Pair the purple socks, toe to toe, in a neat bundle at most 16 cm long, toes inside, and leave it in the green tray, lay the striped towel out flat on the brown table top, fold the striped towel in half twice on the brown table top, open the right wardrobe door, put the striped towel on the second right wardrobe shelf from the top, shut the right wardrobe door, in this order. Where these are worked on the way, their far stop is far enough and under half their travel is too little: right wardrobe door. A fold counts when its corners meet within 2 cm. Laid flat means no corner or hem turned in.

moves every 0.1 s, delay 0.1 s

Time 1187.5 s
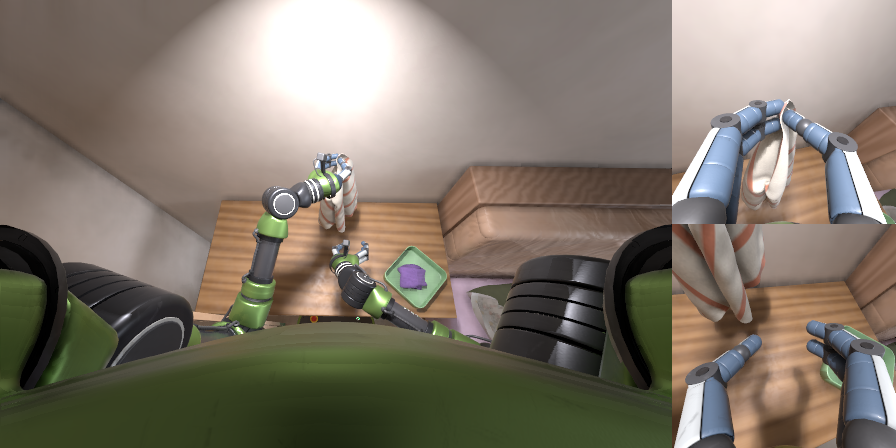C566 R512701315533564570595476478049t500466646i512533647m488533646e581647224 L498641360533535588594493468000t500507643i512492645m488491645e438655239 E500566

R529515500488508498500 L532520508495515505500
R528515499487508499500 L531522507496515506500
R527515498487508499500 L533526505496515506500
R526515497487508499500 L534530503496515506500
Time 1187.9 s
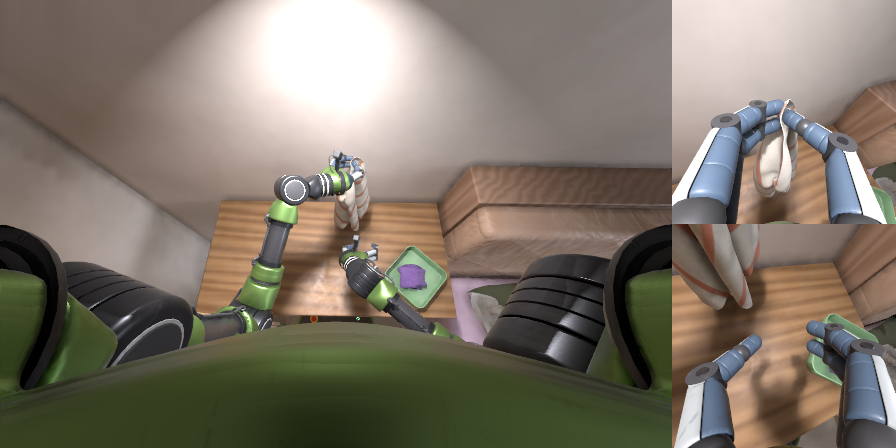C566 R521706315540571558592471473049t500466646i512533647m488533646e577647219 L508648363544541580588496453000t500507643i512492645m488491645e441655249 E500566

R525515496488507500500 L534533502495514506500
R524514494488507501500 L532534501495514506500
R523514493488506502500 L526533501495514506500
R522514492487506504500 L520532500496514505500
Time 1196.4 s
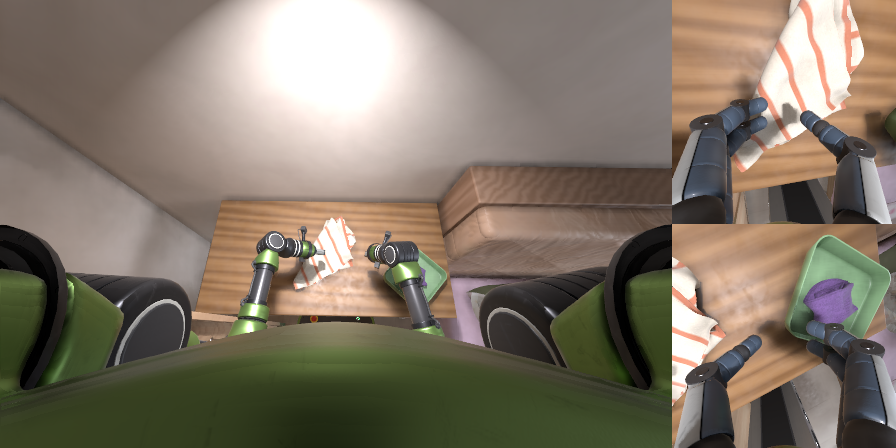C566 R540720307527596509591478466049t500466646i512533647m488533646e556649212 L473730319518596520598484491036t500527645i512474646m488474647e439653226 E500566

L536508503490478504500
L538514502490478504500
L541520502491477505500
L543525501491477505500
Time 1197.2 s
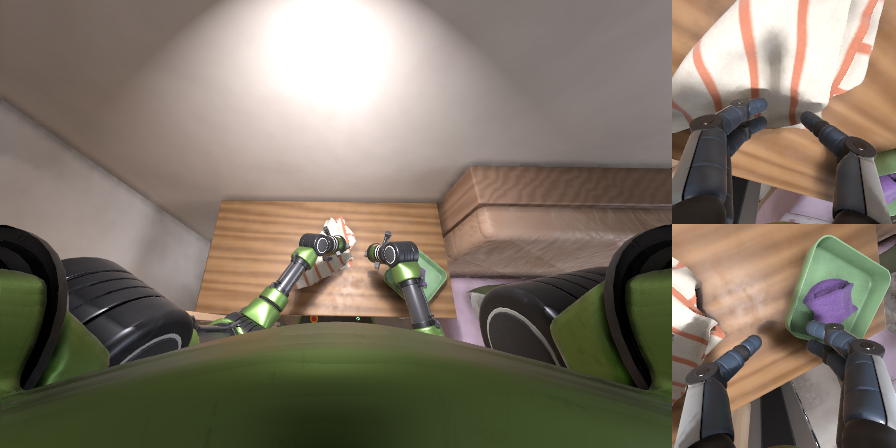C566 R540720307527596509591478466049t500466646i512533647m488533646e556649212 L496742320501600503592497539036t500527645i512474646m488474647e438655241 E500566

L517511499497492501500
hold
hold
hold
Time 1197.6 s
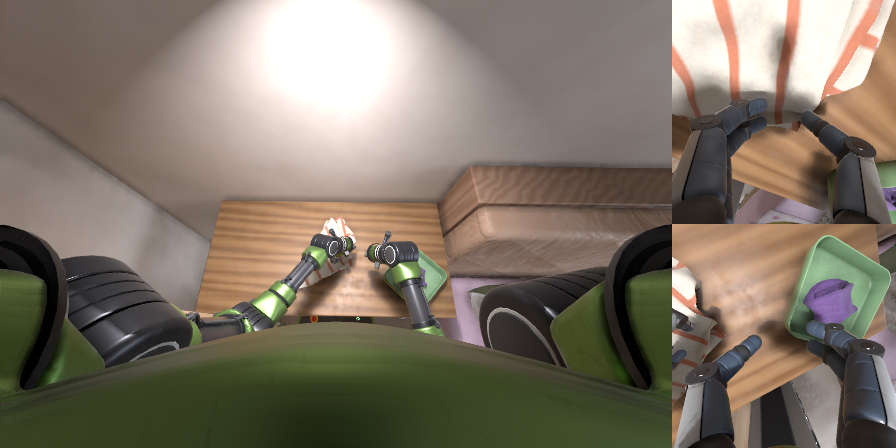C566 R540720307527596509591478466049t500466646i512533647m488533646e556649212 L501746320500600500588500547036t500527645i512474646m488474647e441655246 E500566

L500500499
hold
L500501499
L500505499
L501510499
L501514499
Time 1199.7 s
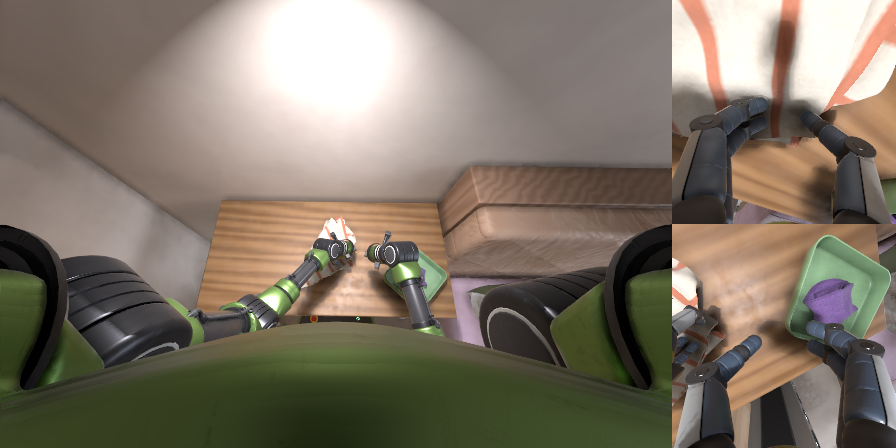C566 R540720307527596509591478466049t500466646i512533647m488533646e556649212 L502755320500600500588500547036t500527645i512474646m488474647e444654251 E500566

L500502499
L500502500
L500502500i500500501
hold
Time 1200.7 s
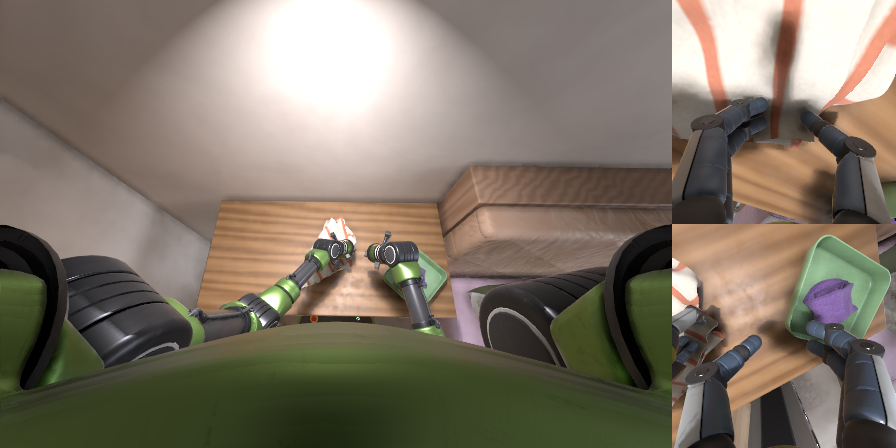C566 R540720307527596509591478466049t500466646i512533647m488533646e556649212 L502756320500600500588500547035t500526645i512475647m488475647e445654251 E500566

Lt500477491i500518494m500517494
L500501499t500481493i500516495m500515496
Lt500492498i500509498m500508499
L499501499t500502503i500501501m500501502
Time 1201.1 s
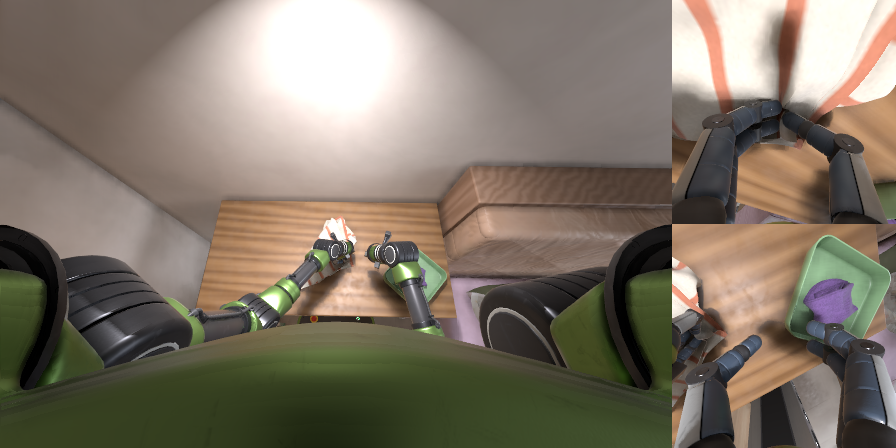C566 R540720307527596509591478466049t500466646i512533647m488533646e556649212 L502756320500600500588500547000t500506638i512491642m488490642e445654251 E500566

L499501499t500506505i500498503m500498503
L499502499t500506504i500497503m500497502
hold
L500502499t500503502i500497502m500498501
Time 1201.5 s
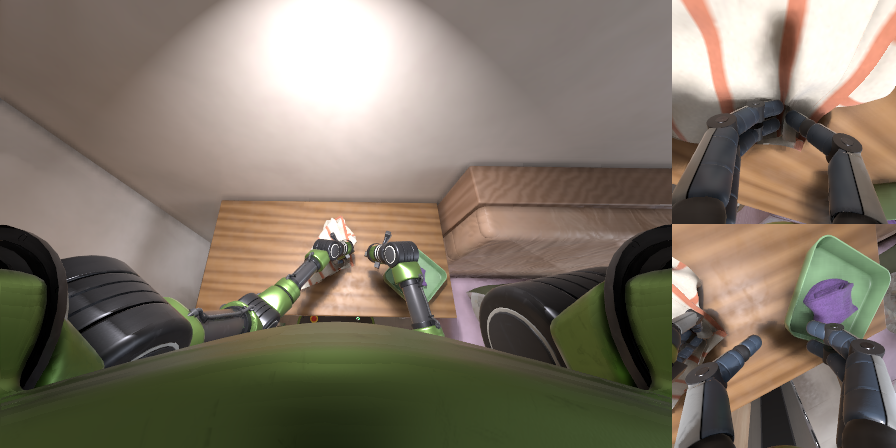C566 R540720307527596509591478466049t500466646i512533647m488533646e556649212 L502756320500600500588500547004t500511643i512491644m488489645e445654252 E500566

Lt500503501i500496502
Lt500503501m500498501
Lt500503501i500496502m500497501
Lt500504501i500494502m500496501
L499501499t500506501i500491502m500494501
Lt500506501m500494501
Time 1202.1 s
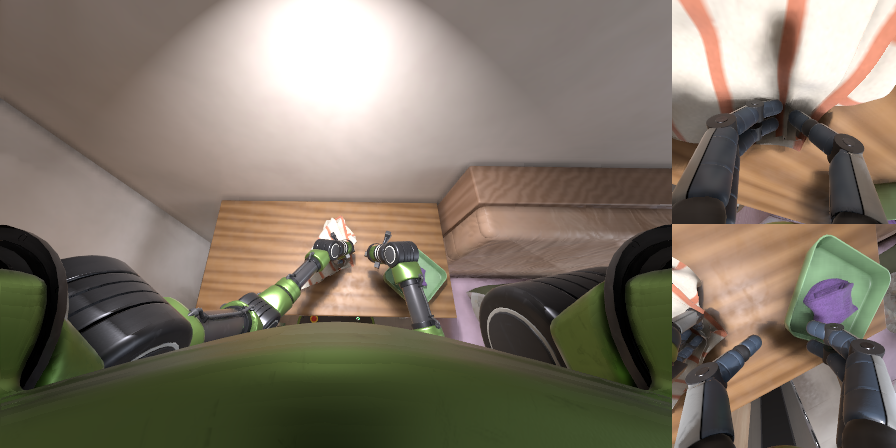C566 R540720307527596509591478466049t500466646i512533647m488533646e556649212 L502756320500600500588500547009t500514644i512490644m488487645e445654252 E500566

Lt500506502i500490503m500494502
Lt500502502i500495503m500498502
L498502498t500497499i500499501m500502500
Lt500488495i500507498m500509497
L498502498t500482492i500512496m500514495
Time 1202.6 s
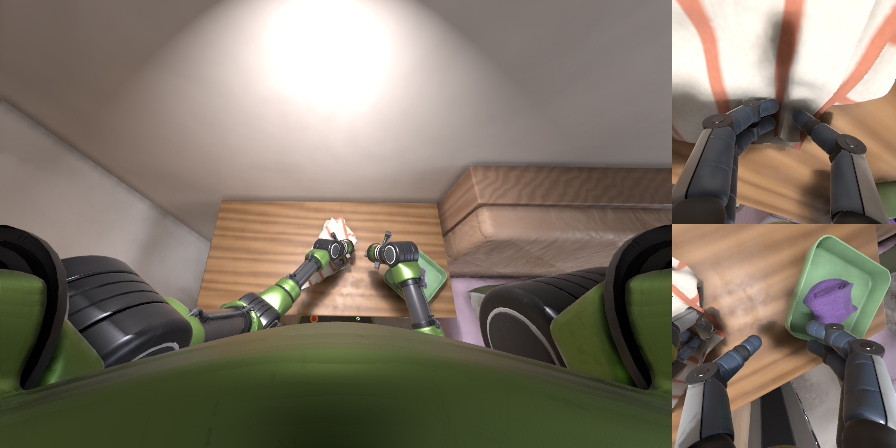C566 R540720307527596509591478466049t500466646i512533647m488533646e556649212 L502756320500600500588500547016t500518645i512486645m488484647e445654252 E500566

hold
Lt500486494i500512496m500512495
L500501499m500511496
Lt500490496m500510496
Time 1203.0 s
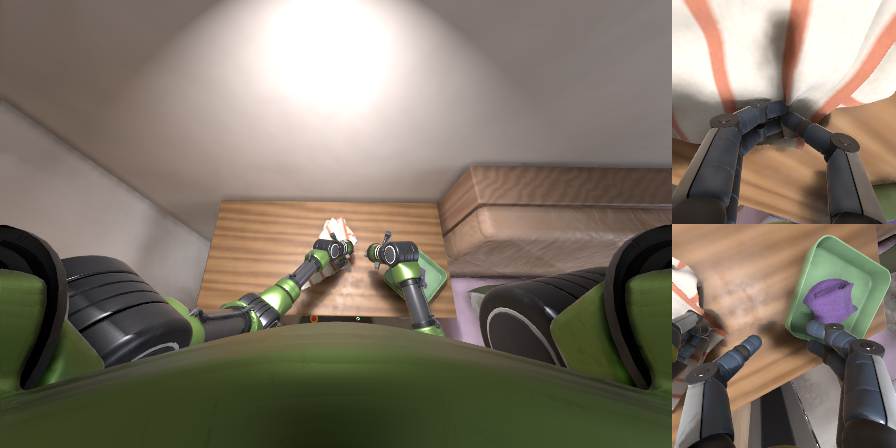C566 R540720307527596509591478466049t500466646i512533647m488533646e556649212 L502756320500600500588500547000t500505640i512494643m488492644e445654252 E500566

Lt500491496i500507498m500510497
Lt500492497i500505499m500508497
L499502499t500494498i500503499m500507498
Lt500495498i500502499m500506498
Lt500496499i500502500
L500501499t500489495i500507497m500511495
Lt500486493i500510496m500514494
Lt500485492i500511495
Lm500515494
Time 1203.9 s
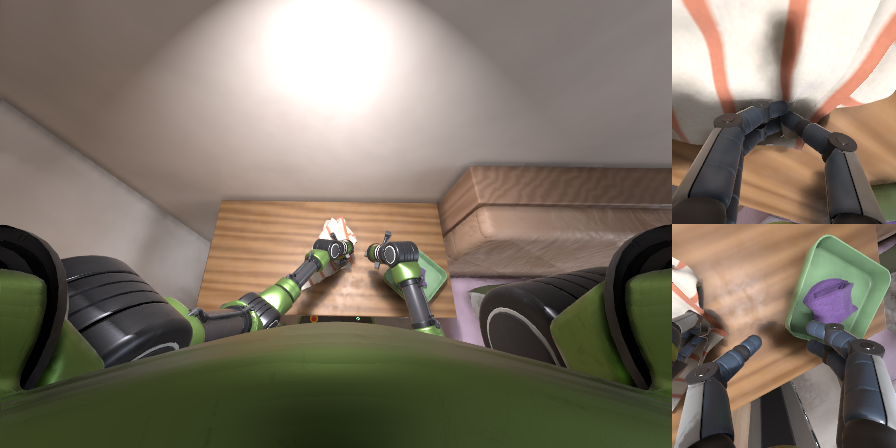C566 R540720307527596509591478466049t500466646i512533647m488533646e556649212 L502757320500600500588500547000t500505641i512497643m488492645e445654252 E500566

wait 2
L499495499
L498489499
L496480499500501500500
L494473499500503500500
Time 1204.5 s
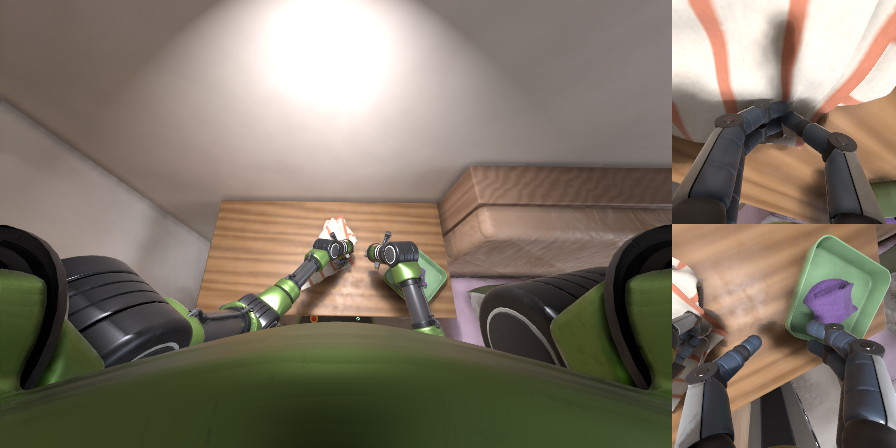C566 R540720307527596509591478466049t500466646i512533647m488533646e556649212 L502755320500600500588500547000t500505642i512497643m488493645e444654251 E500566

L488467500500506500500
L481463502500509500500
L474462504500511500500
L469464505500512500500
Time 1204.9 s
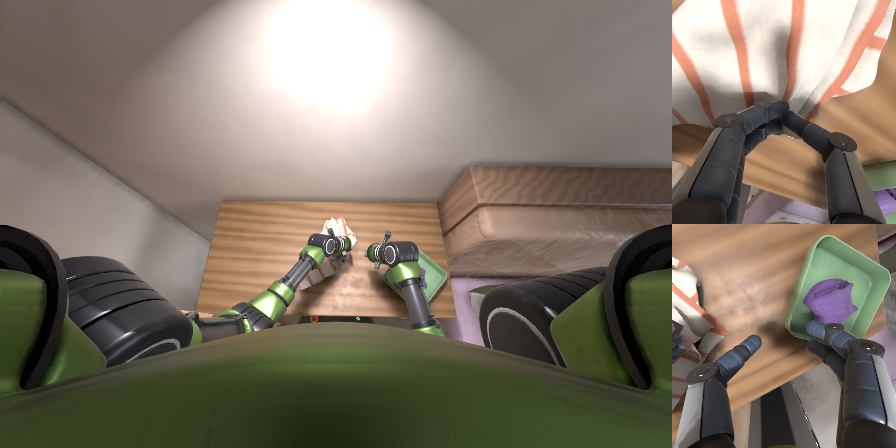C566 R540720307527596509591478466049t500466646i512533647m488533646e556649212 L498745320500600500591500541000t500505642i512497643m488493645e441655246 E500566

L466468505500513500500
L465472506500513500500
L466477504501514501500
L467481504502515501500
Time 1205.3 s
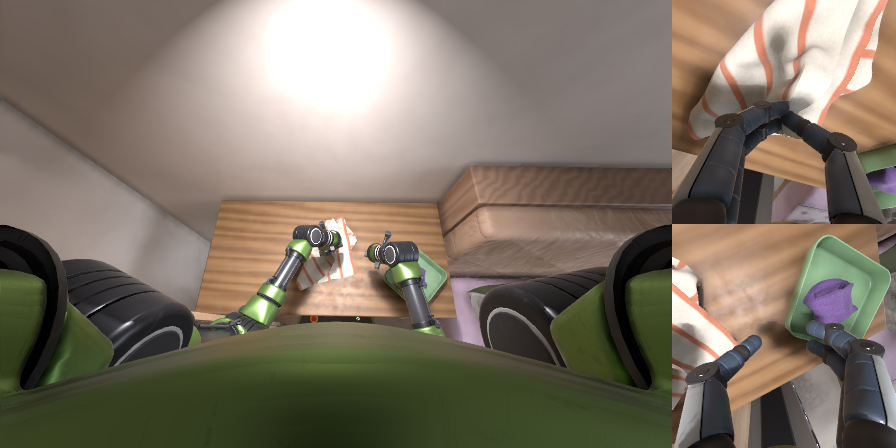C566 R540720307527596509591478466049t500466646i512533647m488533646e556649212 L488735322500600500596500529000t500505642i512497643m488493645e438655241 E500566

L467484504502516501500
L465486504503516501500
L465487504503516502500
L464488503503516502500
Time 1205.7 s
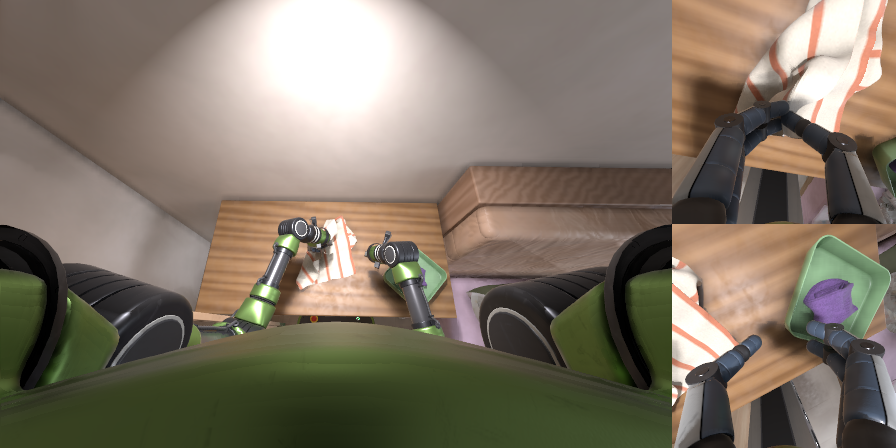C566 R540720307527596509591478466049t500466646i512533647m488533646e556649212 L477730324500600503599500512000t500505642i512497643m488493645e438655239 E500566

L464489504503515502500
L464490505503515501500
L464491506504516501500
L463492506504516501500
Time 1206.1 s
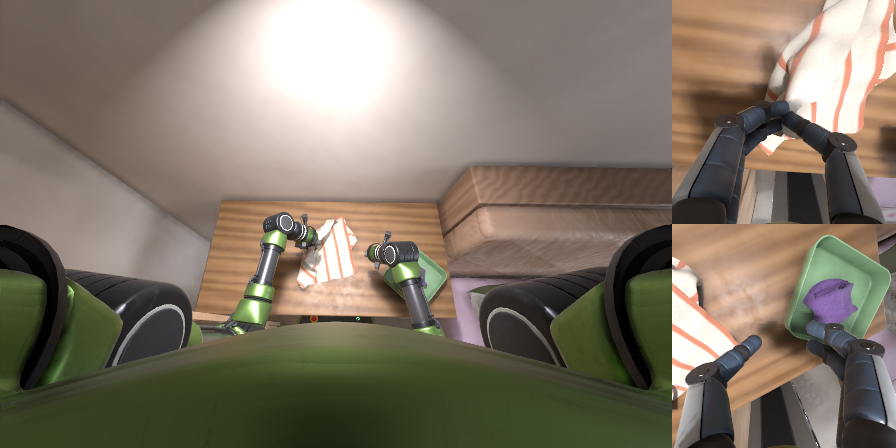C566 R540720307527596509591478466049t500466646i512533647m488533646e556649212 L466727325499600507600501495000t500505642i512497643m488493645e439655238 E500566

L463492506504516502500
L464492506503515502500
L465494505503515502500
L467495504503514502500
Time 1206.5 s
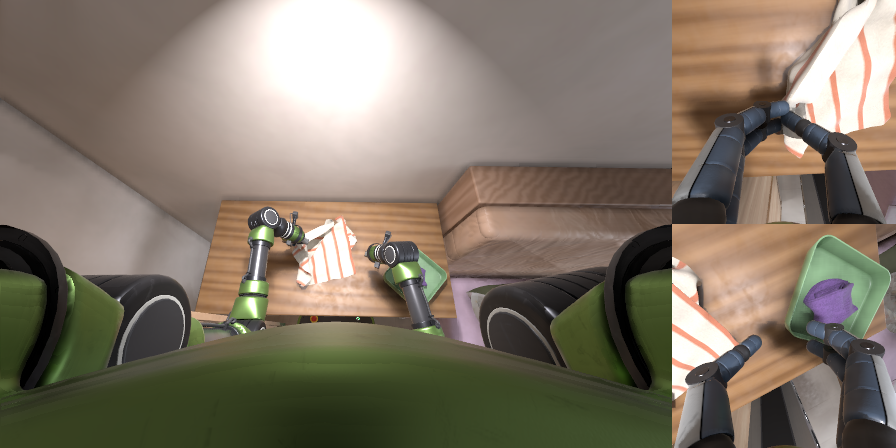C566 R540720307527596509591478466049t500466646i512533647m488533646e556649212 L455724328500599511598503479000t500505642i512497643m488493645e440655239 E500566

L472497503502511501500
L478498502502509501500
L486499501
L492500500
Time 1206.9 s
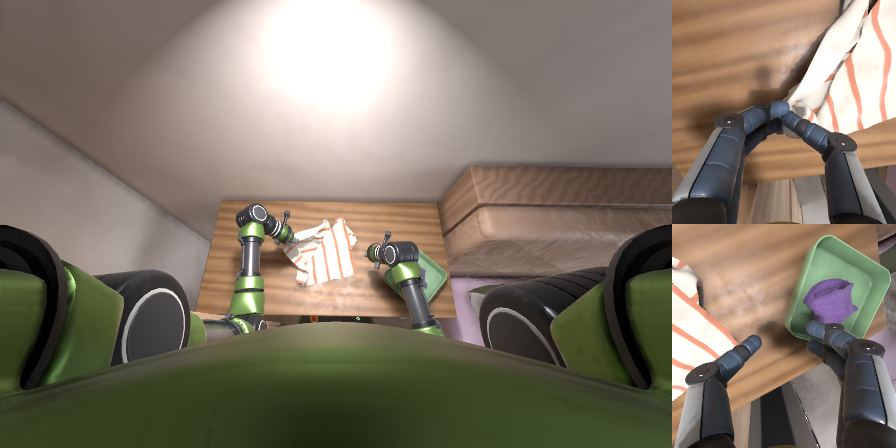C566 R540720307527596509591478466049t500466646i512533647m488533646e556649212 L446723329500599514594504467000t500505642i512497643m488493645e440655242 E500566

hold
hold
hold
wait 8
R495500499499497501500
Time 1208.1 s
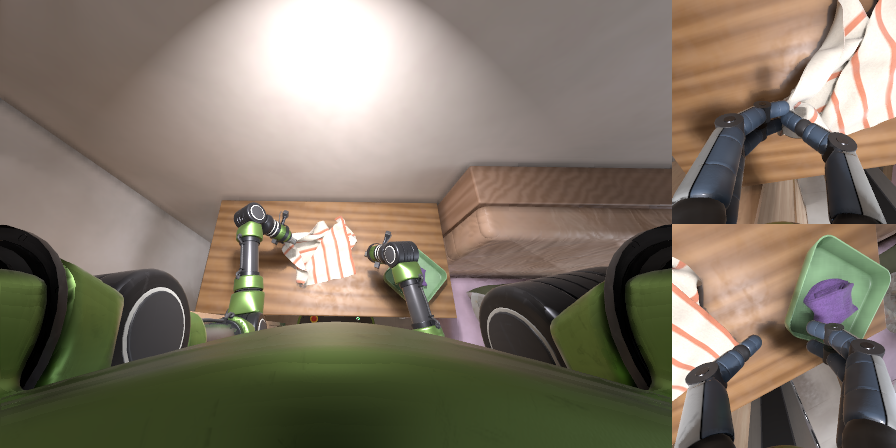C566 R540720307527596509591478466049t500466646i512533647m488533646e556649212 L445723329500599514594505465000t500505642i512497643m488493645e440655243 E500566

R489501500498495503500i500499500
R480505500497491505500t500504499i500496499m500497500
R473509500496488506500t500503500i500497500
R468514499495484507500t500505499i500496499m500497499
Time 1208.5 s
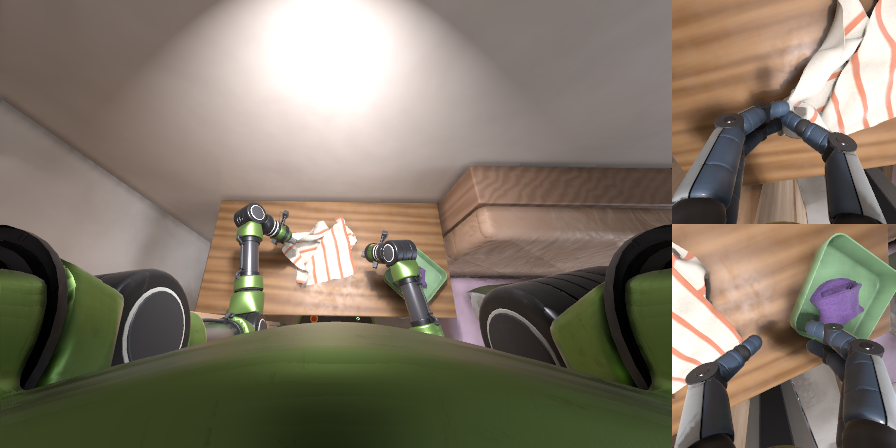C566 R536721307523597509594480472046t500468645i512531647m488532647e556649213 L445723329500599514594505465000t500505642i512497643m488493645e440655243 E500566

R464518498494482508500t500510498i500492499m500492499
R461523497493481509500t500502500i500498500m500498500
R459527496493481510500t500506499i500494499m500494499
R459532496494481509500t500497502i500501501m500500501
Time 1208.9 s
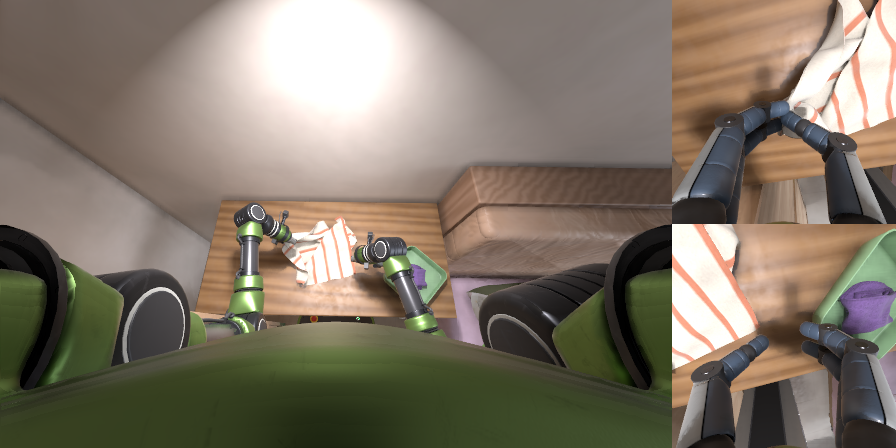C566 R524727307514599506599486491035t500474644i512526646m488527646e557651219 L445723329500599514594505465000t500505642i512497643m488493645e440655243 E500566

R460537496495482509500t500498501m500501501
R463541497496483508500m500501501
R467541498497485507500t500499500
R473536499497488506500
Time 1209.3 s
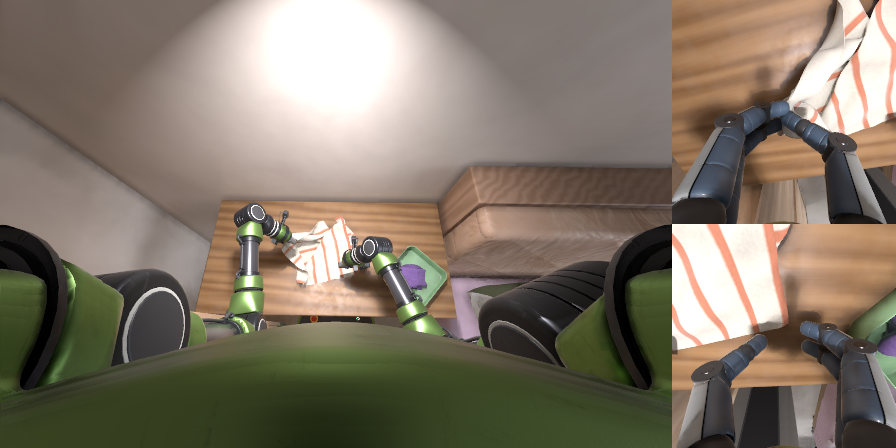C566 R512739306505600502599495511037t500472645i512526647m488527647e556653229 L445723329500599514594505465000t500505642i512497643m488493645e440655242 E500566

R480529499498491505500t500501500
R488519499499494503500
hold
hold
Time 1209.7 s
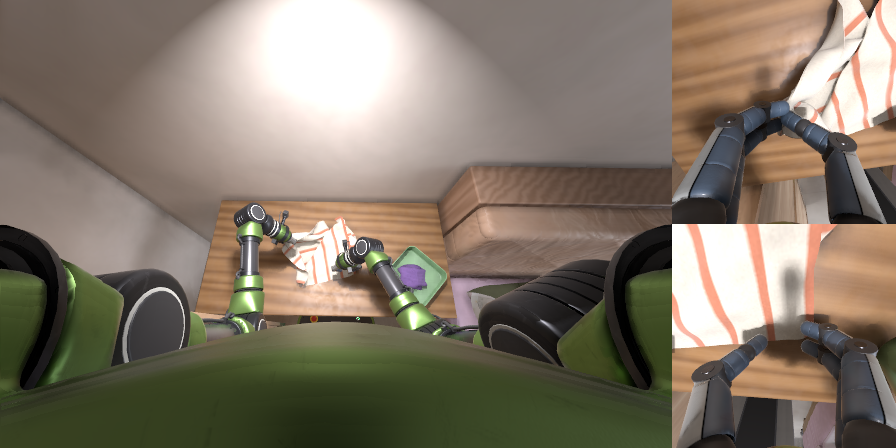C566 R506747306500600500598500521036t500473645i512526647m488526647e553654237 L445723329500599514594505465000t500505642i512497643m488493645e440655242 E500566

R499500499
hold
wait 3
R501504499
R503509498
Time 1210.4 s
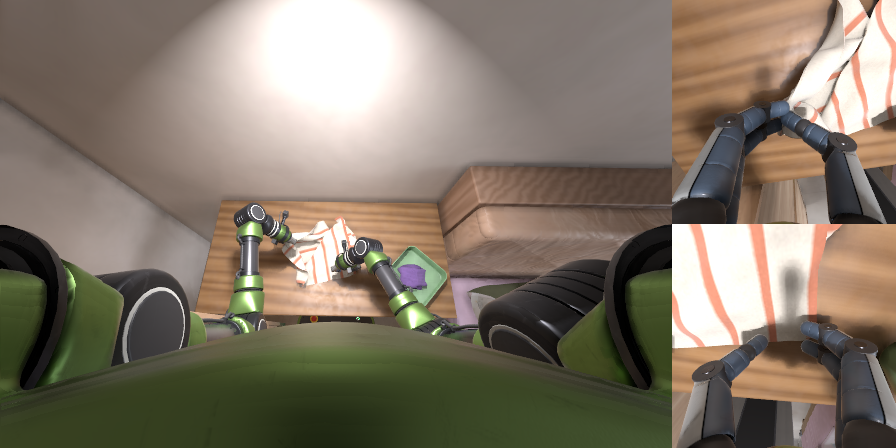C566 R505748306500600500598500522036t500473645i512526647m488526647e553655238 L445723329500599514594505465000t500505642i512497643m488493645e440655242 E500566

R504513499
R505515499
R505515500
R504513499
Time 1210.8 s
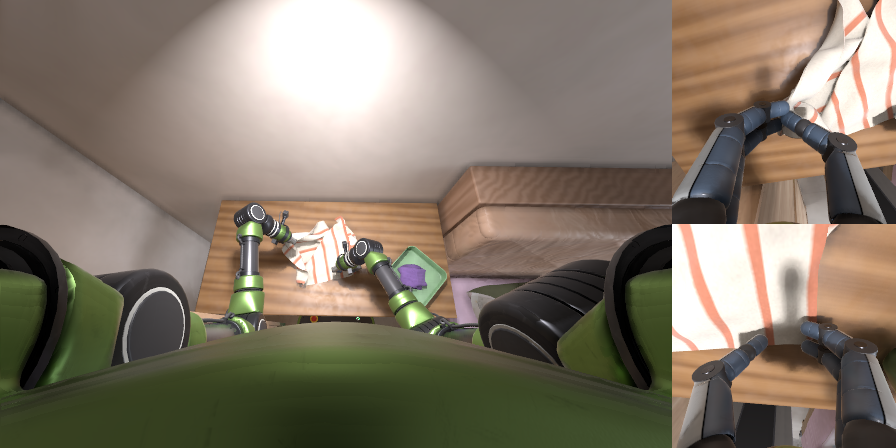C566 R506751306500600500598500522036t500473645i512526647m488526647e553655239 L445723329500599514594505465000t500505642i512497643m488493645e440655242 E500566

R503509499
R502505499
hold
hold
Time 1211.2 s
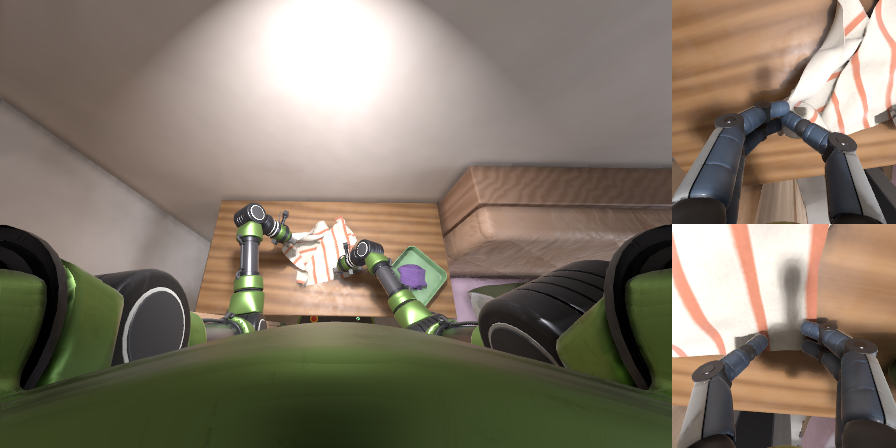C566 R507755305500600500598500522036t500473645i512526647m488526647e552655240 L445723329500599514594505465000t500505642i512497643m488493645e440655242 E500566

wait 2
R500501499
R500502499
R500502499
R500503499
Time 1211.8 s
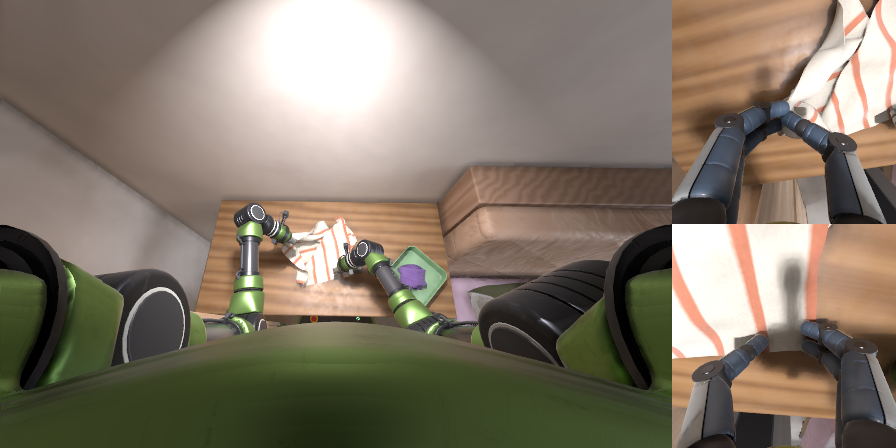C566 R507755306500600500598500522036t500473645i512526647m488526647e552655240 L445723329500599514594505465000t500505642i512497643m488493645e440655242 E500566

R500503499
R500503499
R500503500
R500503499
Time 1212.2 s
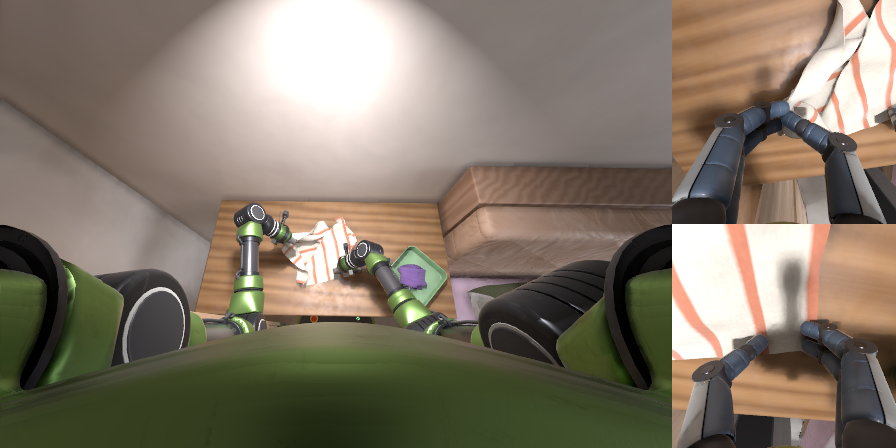C566 R507756306500600500598500522036t500473645i512526647m488526647e552655241 L445723329500599514594505465000t500505642i512497643m488493645e440655242 E500566

hold
R501503499t500499500
Rm500499500
Ri500499500
hold
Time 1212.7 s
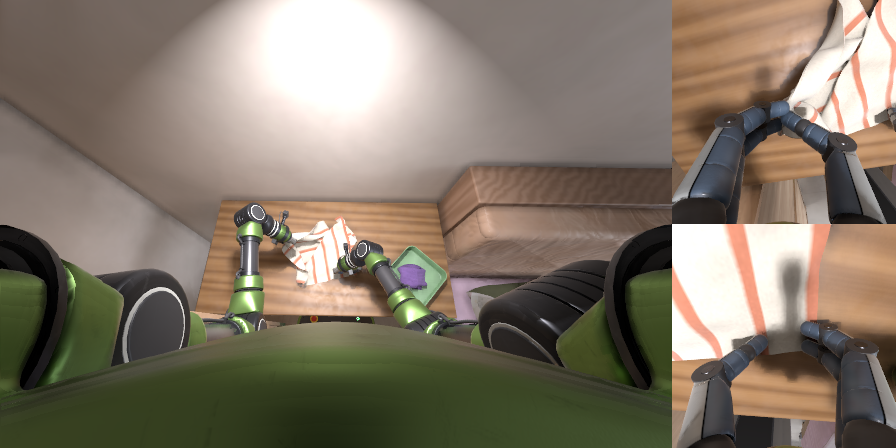C566 R507757306500600501598500522036t500473645i512526646m488526646e552655241 L445723329500599514594505465000t500505642i512497643m488493645e440655243 E500566

hold
Rt500503500i500497500m500497500
R500502499t500513497i500490498m500490498
Rt500521492i500483495m500483495
Rt500523491i500482494m500482494
Rt500517493i500485495m500485495
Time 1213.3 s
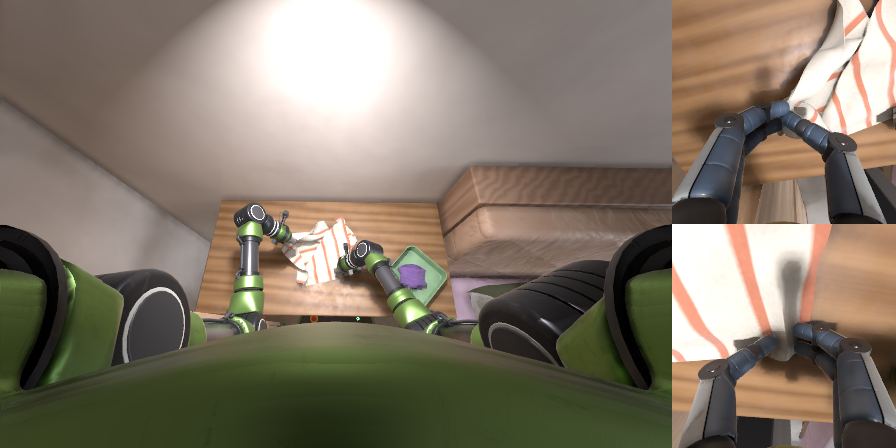C566 R507757306500600501598500522010t500487641i512515644m488515644e551655241 L445723329500599514594505465000t500505642i512497643m488493645e440655242 E500566

Rt500508498i500491498m500492498
R500501498t500501502i500496501m500497501
R500502499t500498503i500499502m500500502
R500503499t500496503i500501501m500501502
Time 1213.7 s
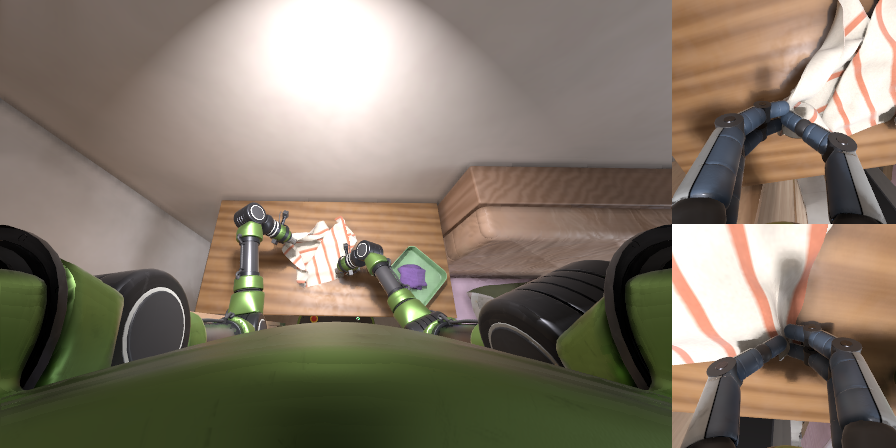C566 R507757306500600501598500522000t500494640i512509643m488508643e551655241 L445723329500599514594505465000t500505642i512497643m488493645e440655242 E500566

R501504499t500496503i500502502m500502502
R501503499t500496503m500503502
Rt500495502i500504502m500504502
R500502499t500495502i500504502
Rt500494503i500505503m500505503
Rt500496502i500503502m500503502
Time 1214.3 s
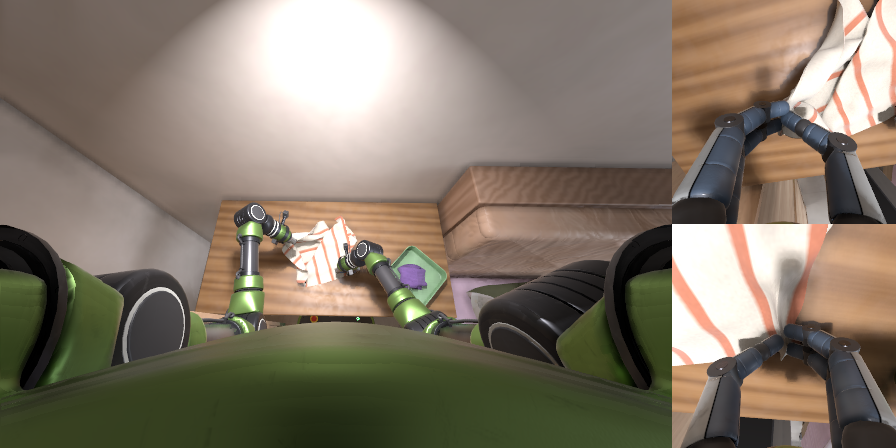C566 R507757306500600501598500522001t500491642i512509644m488509644e551655242 L445723329500599514594505465000t500505642i512497643m488493645e440655243 E500566

Rt500505499i500497500m500497500
R501502498t500513494i500491496m500491496
Rt500514493i500489496m500489496
Rt500515492i500488495m500488495
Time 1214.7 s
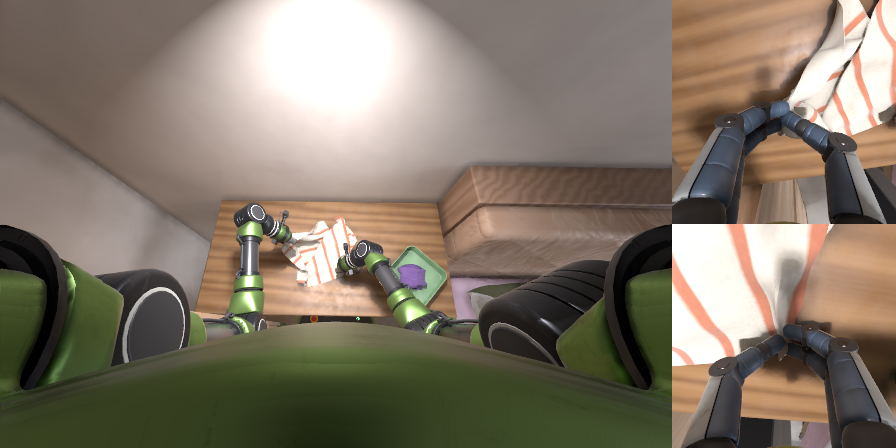C566 R507757306500600501598500522000t500493642i512507644m488507644e551655242 L445723329500599514594505465000t500505642i512497643m488493645e440655243 E500566

Rt500515492i500488495
R501502498i500487495m500489495
Rt500516492
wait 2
R500501499 L500499500501502501500
R500499499 L499498500503504502500
R500496499m500488495 L497496501505506503500
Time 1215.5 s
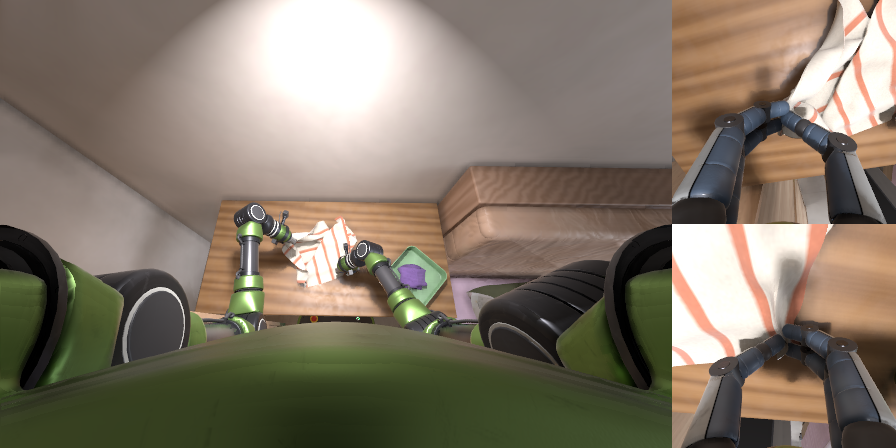C566 R507757306500600501598500522000t500493642i512507644m488506644e551655242 L445723329500599514594505465000t500505642i512497643m488493645e440655243 E500566

R500492499 L495494501508508504500
R500487500 L493492502510510506500
R501482500i500487494 L491490502511512506500
R501480502t500517491 L490489503511513507500
